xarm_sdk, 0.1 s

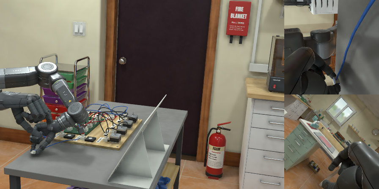R 597 -355 1149, 55 0 -84, 81 25 53, 10, tips 15 29 124, 15 65 125, 6 43 74, -10 40 66, -21 39 59. L 382 101 883, -27 -70 -66, 94 -35 0, 4, tips 15 -32 125, 16 -59 126, 6 -43 74, -10 -40 66, -21 -39 59. Base. Camera 962 -1250 1498, -12 96 -25, 99 13 5
right.set_servo_cartesian([596.9, -354.5, 1149.4, 147.8, 7.9, 102.4])
right.set_gripper_position(92)
right.move_thumb(15.0, 28.9, 124.0)
right.move_index(14.9, 65.4, 125.2)
right.move_middle(6.4, 43.1, 73.9)
right.move_ring(-10.0, 39.8, 66.2)
right.move_little(-21.5, 39.1, 59.4)
left.set_servo_cartesian([382.3, 100.7, 883.5, -179.7, 48.8, 69.6])
left.set_gripper_position(36)
left.move_thumb(14.7, -32.1, 125.0)
left.move_index(15.6, -59.1, 126.4)
left.move_middle(6.4, -43.3, 74.4)
left.move_ring(-9.6, -39.9, 65.6)
left.move_little(-21.5, -39.0, 59.3)
base.move(0.0, 0.0, 0.0)

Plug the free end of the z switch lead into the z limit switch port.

right.set_servo_cartesian([596.0, -354.5, 1150.1, 147.7, 8.0, 102.4])
right.move_thumb(14.9, 29.0, 124.0)
right.move_index(15.0, 65.8, 125.2)
right.move_middle(6.3, 43.3, 74.2)
right.move_ring(-10.0, 39.9, 66.0)
right.move_little(-21.2, 39.1, 59.5)
left.set_servo_cartesian([383.2, 101.2, 912.9, -179.9, 48.8, 69.4])
left.set_gripper_position(0)
left.move_thumb(15.8, -38.6, 122.9)
left.move_index(16.4, -52.8, 124.4)
left.move_middle(6.4, -43.3, 71.4)
left.move_ring(-9.6, -39.9, 62.6)
left.move_little(-21.0, -39.0, 56.8)
base.move(0.1, 0.0, 0.0)
